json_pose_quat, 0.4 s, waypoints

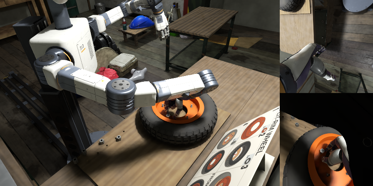R 550 -203 81, -14 -21 -97, -81 59 -1, 11, tips 16 29 124, 15 66 126, 6 44 74, -10 40 66, -22 39 60. L 461 408 226, 4 73 -69, -27 67 69, 96, tips 15 12 123, 21 -105 124, 4 -106 125, -13 -107 121, -28 -104 103. Base. Camera 543 -835 700, -15 77 -62, 99 14 -7
{"right": {"position": [0.550, -0.203, 0.081], "rotation": [0.113, 0.448, -0.885, 0.062], "gripper": 0.011, "thumb": [0.016, 0.029, 0.124], "index": [0.015, 0.066, 0.126], "middle": [0.006, 0.044, 0.074], "ring": [-0.010, 0.040, 0.066], "little": [-0.022, 0.039, 0.060]}, "left": {"position": [0.461, 0.408, 0.226], "rotation": [0.070, -0.116, 0.911, 0.390], "gripper": 0.096, "thumb": [0.015, 0.012, 0.123], "index": [0.021, -0.105, 0.124], "middle": [0.004, -0.106, 0.125], "ring": [-0.013, -0.107, 0.121], "little": [-0.028, -0.104, 0.103]}, "base": [0.000, 0.000, 0.000]}

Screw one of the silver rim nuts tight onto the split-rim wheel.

{"right": {"position": [0.524, -0.219, 0.081], "rotation": [0.113, 0.448, -0.885, 0.063], "gripper": 0.010, "thumb": [0.015, 0.029, 0.124], "index": [0.015, 0.064, 0.125], "little": [-0.022, 0.039, 0.059]}, "left": {"index": [0.021, -0.106, 0.124], "ring": [-0.012, -0.107, 0.121], "little": [-0.028, -0.104, 0.102]}}
